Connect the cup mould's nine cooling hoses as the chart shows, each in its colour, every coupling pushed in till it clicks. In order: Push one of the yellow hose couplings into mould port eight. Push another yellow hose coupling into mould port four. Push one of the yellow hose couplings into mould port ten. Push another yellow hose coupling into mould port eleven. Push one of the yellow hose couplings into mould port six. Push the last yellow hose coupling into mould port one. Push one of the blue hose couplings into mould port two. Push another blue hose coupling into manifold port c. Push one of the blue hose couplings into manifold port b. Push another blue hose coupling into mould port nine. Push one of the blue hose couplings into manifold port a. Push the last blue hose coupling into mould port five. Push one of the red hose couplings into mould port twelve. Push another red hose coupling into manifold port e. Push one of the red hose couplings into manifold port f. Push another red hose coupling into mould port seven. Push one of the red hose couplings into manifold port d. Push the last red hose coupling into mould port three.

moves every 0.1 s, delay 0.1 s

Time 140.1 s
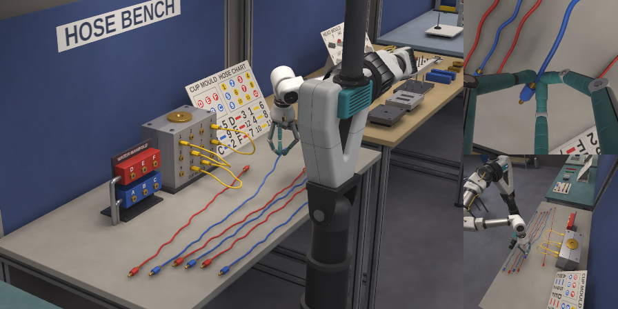C523 R543752851499597524408490539001t500487699i504502700m498502696e632665819

R479454489498472500500
R477457488499472501500
R474463487499472501500
R471470485500472501500
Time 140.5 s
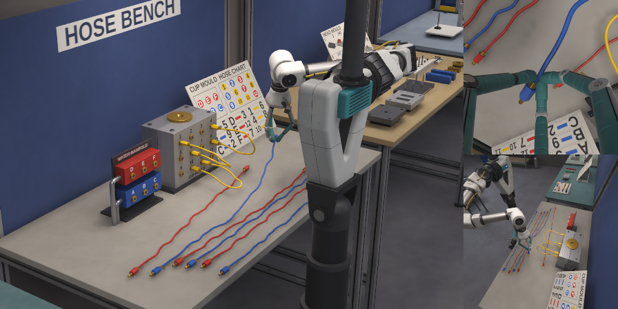C523 R536740848492597521401490511001t500487699i504502700m498502696e632663820

R466478482500472501500
R461485480501472502500e480506507
R458491479502473502500
R455496478502473502500
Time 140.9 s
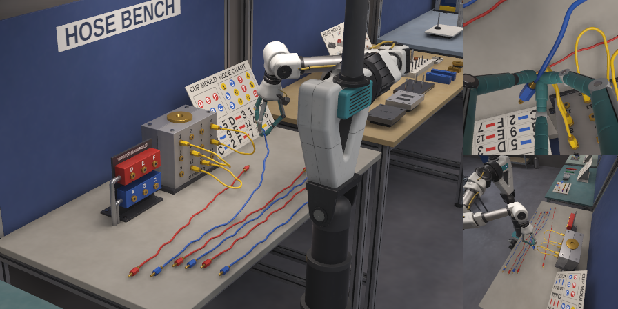C523 R524734843485597518402488482000t500487699i504502700m498502696e626665822

R455498478503473502500
R454500477503472503500
R454502477504472503500
R454503478504473503500
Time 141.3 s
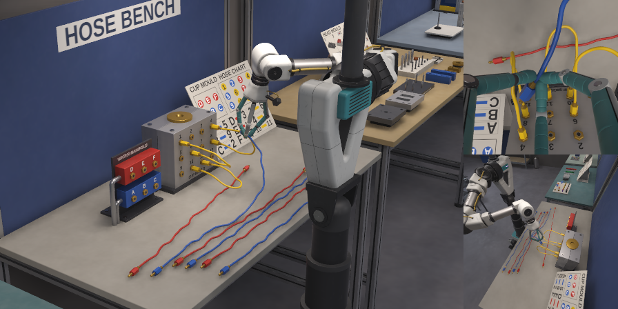C523 R512734837479596516410487458000t500487699i504501700m498502696e619669824

R454505482505473503500
R455506488504473503500
R457508497504474503500
R461508504502476502500
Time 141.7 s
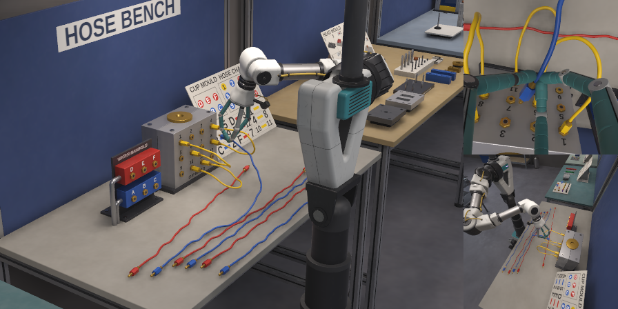C523 R497736832472595513426487434000t500487699i504501700m498502696e610674825

R468508509502480502500
R476507510501484501500
R485504507501490501500
hold
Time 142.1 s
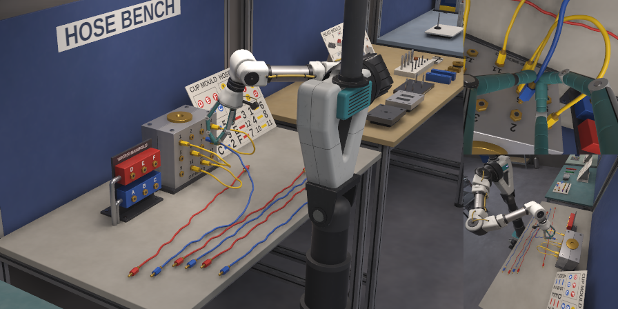C523 R487739835468595508443488419000t500487699i504501699m498502696e601677825

hold
hold
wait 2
R494499500500499499500
R488500502499499499500
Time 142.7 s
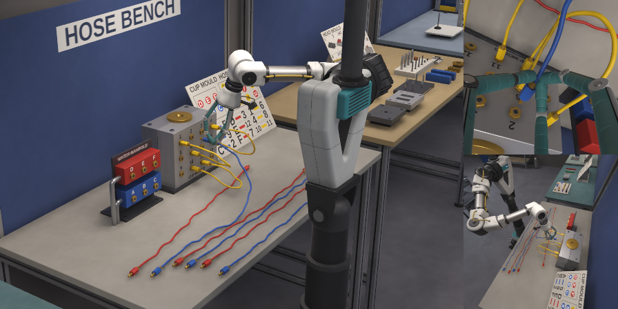C523 R486739835468594508444488418000t500487699i504501700m498502696e601677825

R484500505
R484500507
R486499506500500499500
R488498506
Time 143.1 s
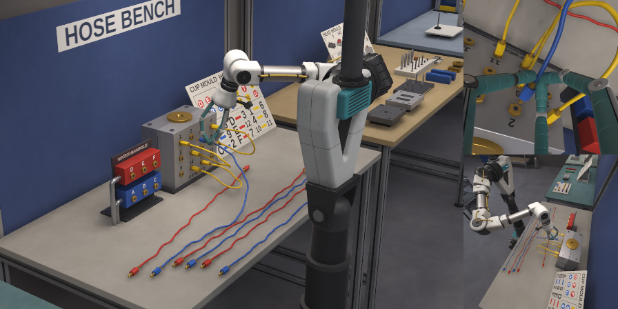C523 R482740837469595506445487418000t500487699i504501700m498502696e595678825

R488498506
R488498506
R488498507
R487497507
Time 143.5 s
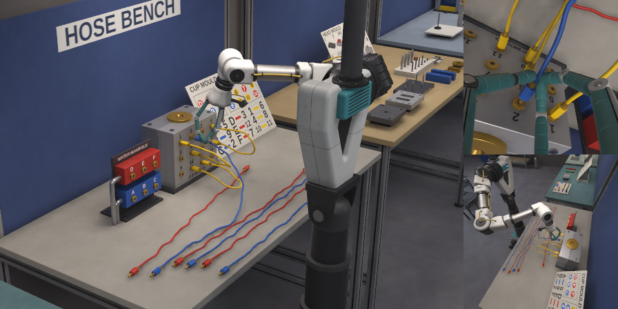C523 R478740839470595506445488418000t500487699i504501700m498502696e591678825

R486496509t500525490i468482481m525484487
R485496509t500529488i463479477m530481483
R485494509t500533485i458477472m534479479
R484494508t500537481i454474467m538476474
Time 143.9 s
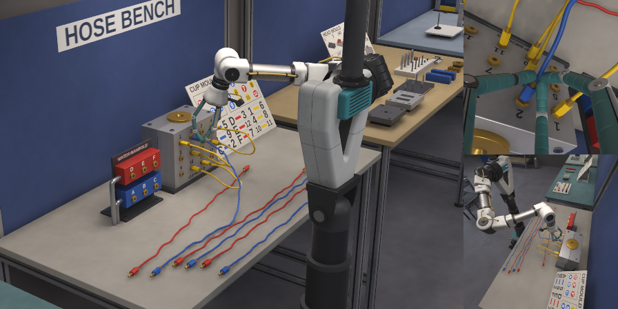C523 R476740841471595506445488418000t500487699i504501700m499503696e588679825

Rt500541479i450472462m543474470
Rt500543477i448471459m544472467
R492496503m544472468
R495496501
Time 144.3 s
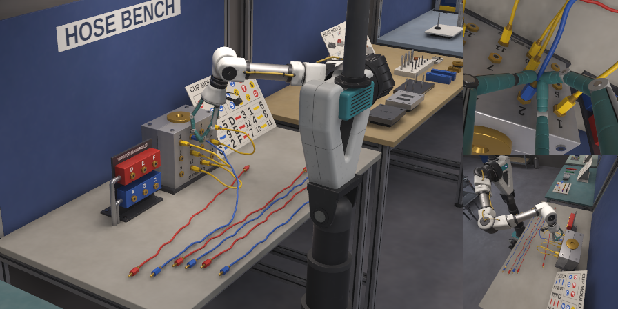C523 R475740842471596506444488418000t500488698i504501699m500503695e586679825

R498497499i448471460
R500497498
R501498498
R500498498
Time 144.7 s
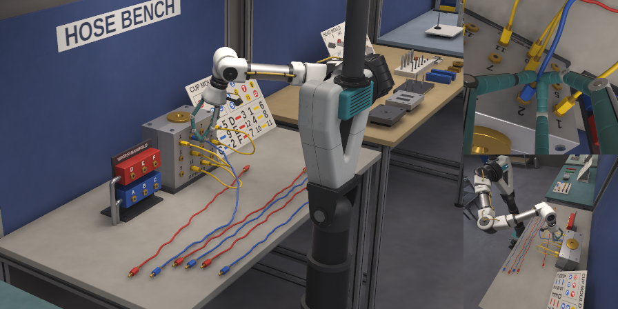C523 R476740841470595506444488418000t500488698i504501699m499502695e587679825

hold
hold
hold
R504487495t500537481i454474466m539476473
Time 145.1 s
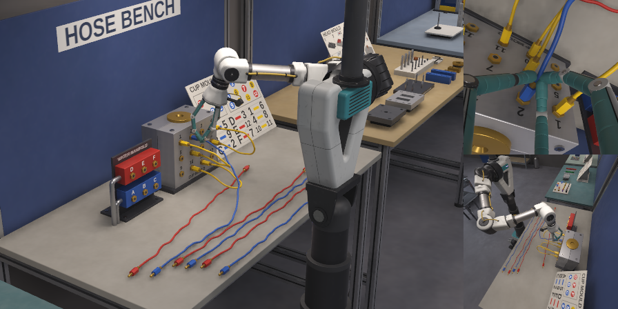C523 R476740841470595506445488418000t500488698i504501699m499502695e588679825

R509477489500499501500t500514493i480490487m513491492
R513469472501494499500t500486500i515510499m482509503e515486504
R515468454501489498500t500477501i528517500m470517504e512485504
R513475438502482496500t500474503i529519502m471518505
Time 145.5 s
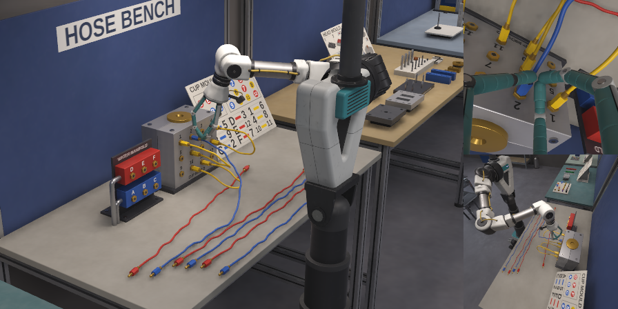C523 R478733836470595506448489415029t500475698i516509698m483509698e591676826

R505490431502478495500t500488502i516510502m485509502
R497501430502476494500t500498500
R493505428502475494500t500501500
R491506427501474495500i499499500
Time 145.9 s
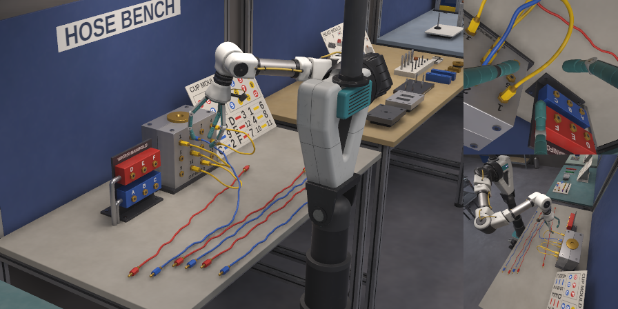C523 R479732815474596501468493405061t500463699i532519700m468518700e588676826

R489506427501474495500
R486505428501474495500
R483504428500474496500
R480502428500474496500
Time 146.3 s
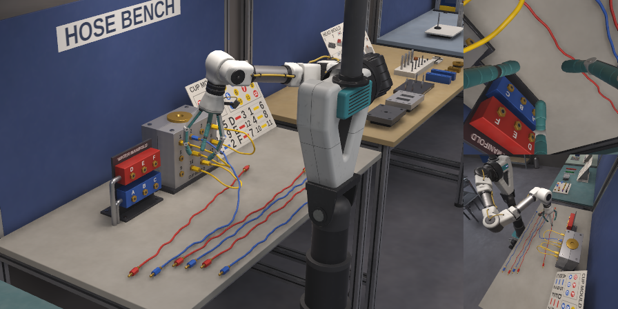C523 R476734793479598496495495400060t500464700i532518700m468518700e576679823

R478501428500474497500
R475500428499474497500
R474500428499474497500
R474500429499474498500
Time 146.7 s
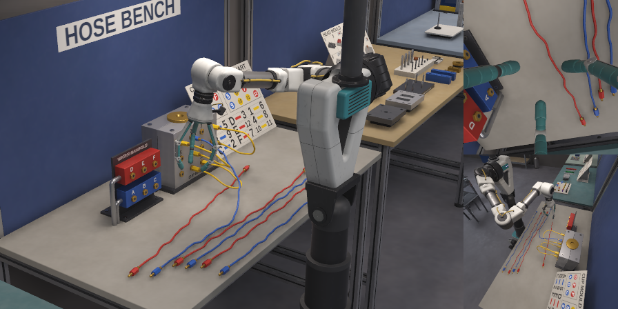C523 R469734772484598491522494403060t500464700i532518700m468518700e560681818

R474502430499474499500
R476508431498473499500e453503474
R477514433497474499500
R480523436497474499500
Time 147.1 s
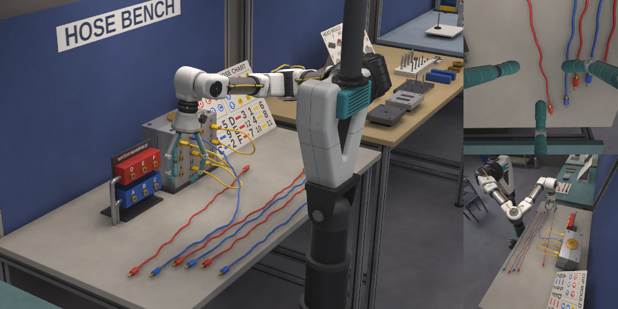C523 R461736751489598485547492412060t500464700i532518700m468518700e544682810

R481530438497474500500
R484538440497474501500
R485542442496474501500
R486546443496474501500
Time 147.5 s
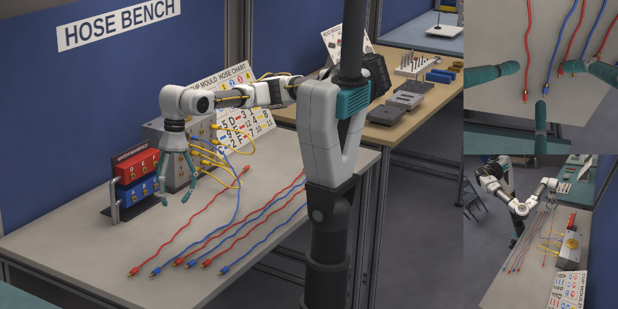C523 R456747732495598480569489429060t500464700i532518700m468518700e534686800

R486548443495475501500
R486546445495476502500
R487543449495478502500
R490535458496481503500
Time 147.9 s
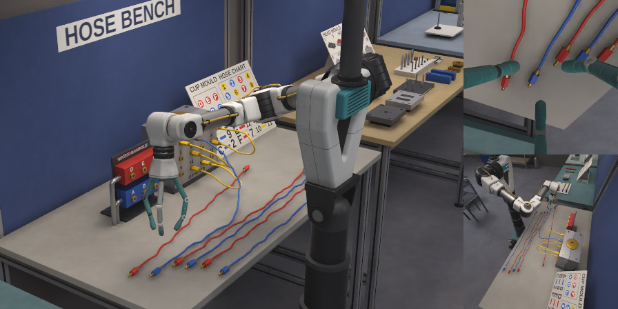C523 R452761716500597474585486449060t500464700i532518700m468518700e526692788

R493527467497485502500
R496517479
hold
R499503495
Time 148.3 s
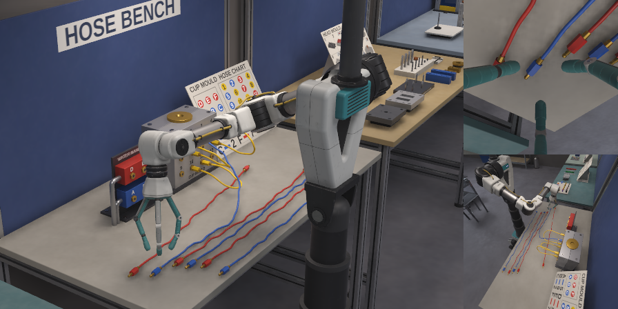C523 R450768708502596472591486461060t500464700i532518700m468518700e523695782

hold
R500500498
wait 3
R502506498500501501500t500506500i495497500m505497500
R503513497500502501500t500511500i490494500m510494500
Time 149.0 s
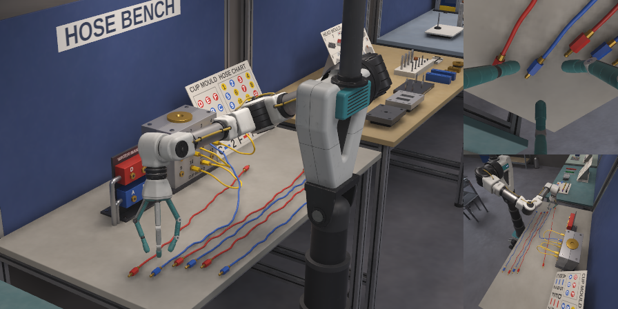C523 R450768707502596472591487461060t500464700i532518700m468518700e523695782

R505523497500503501500t500512500i489494500m511494500
R505529496501504501500t500511497i486492496m514492496
R504529497t500501500i498499500m502499500
R503525497t500508498i490494497m510494497
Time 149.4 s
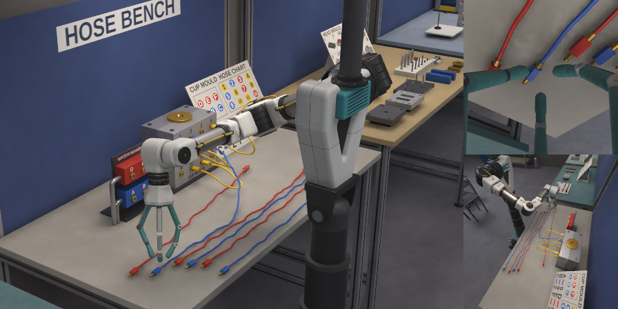C523 R451775707500596472590488458026t500479698i516509698m484509698e525700781

R501519498500501500500t500520493i476486490m524486490
R500513498t500498501i503502501m497502501
R500508499
R500504499
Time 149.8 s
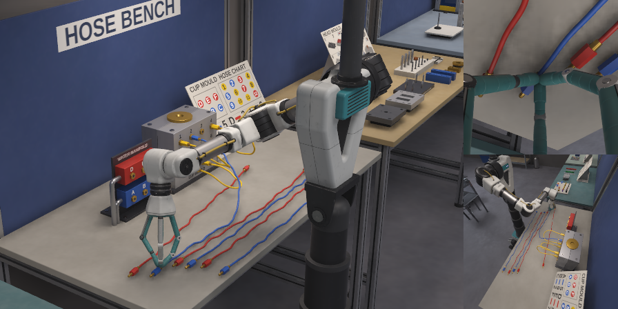C523 R452780706500596472590488457002t500490695i506502694m495502694e526702780

hold
Ri504502501
hold
Rt500497501i505502501
Rt500500501i501500501m502499500
R501502499t500503501i498499501m504498500
R501503499
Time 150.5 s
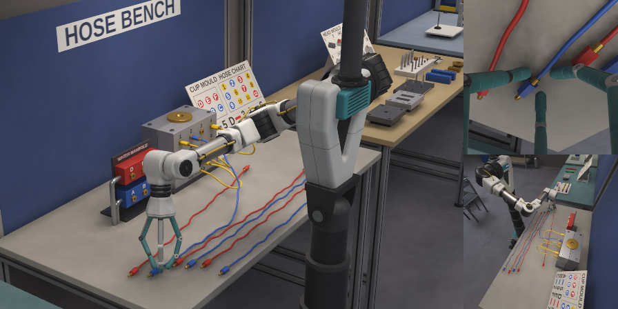C523 R451781706500596472590488457029t500480699i517510698m481511699e526702780

Rt500505500i497497500m504498500
Rt500505500i497497500m504498500
Rt500505500m504498500
R501503498t500504500i498498500m504498500
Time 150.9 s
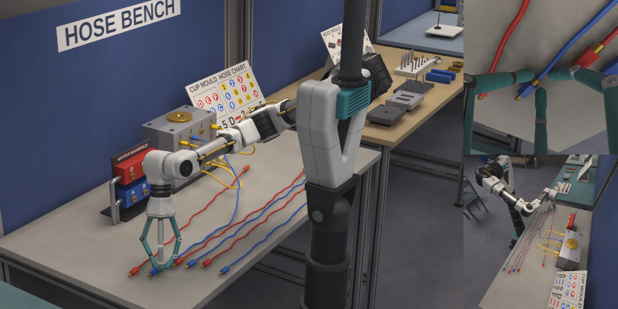C523 R451781707499596472590488457018t500485699i513508699m487508699e526702780

Rt500499500i498498500m504498500
Ri498498501m499500500
Ri498498501
Ri498498501
Rt500498501i497497501
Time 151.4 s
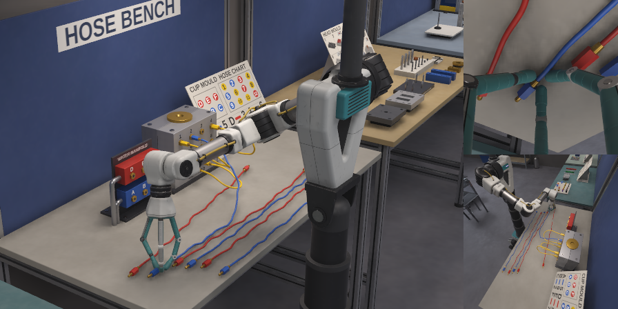C523 R451781706500596472590488457014t500486699i509507699m488507699e526702780

Ri497497500
Ri497497500
R500500499i496496500
R501489499
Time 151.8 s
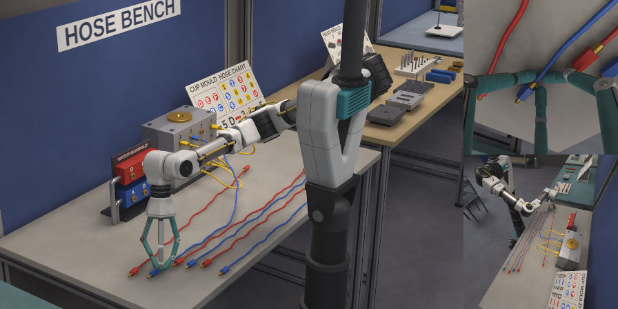C523 R451781706500596472590488457011t500487699i506505700m488507699e526702780

R501476502501502500500i496496500
R503467514502508500500i495496499
R507465528503515499500i495497500
R510473540504521499500t500517494i480489490m520488492
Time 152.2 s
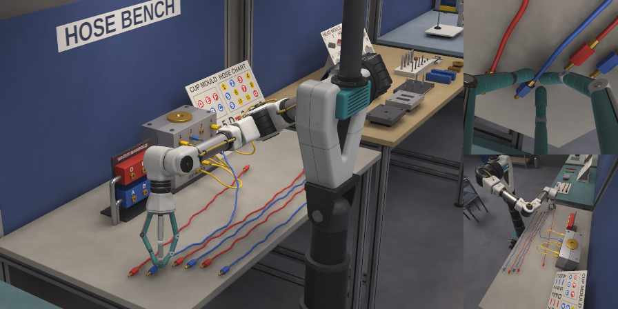C523 R452775708499596473588488454010t500484700i503502700m488507699e527700784

R511481546504525499500t500534485i462478474m539477478
R511488547504526499500t500545476i449470458m550471465
R511492547503527499500
R511493547503527500500m546475468
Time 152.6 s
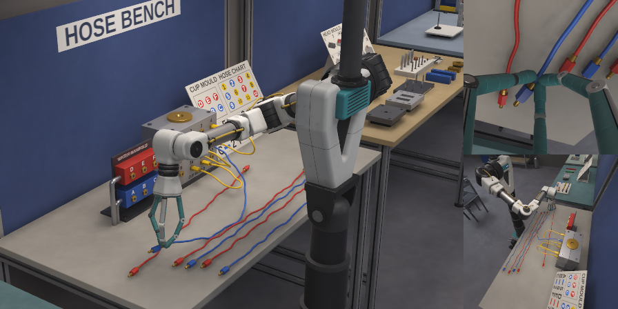C523 R454770721494597477576490436000t500488698i501501699m495501696e533699791

R511494548503527500500
R511494548502527501500
R511494548502527501500i449470459
R511494547501527501500
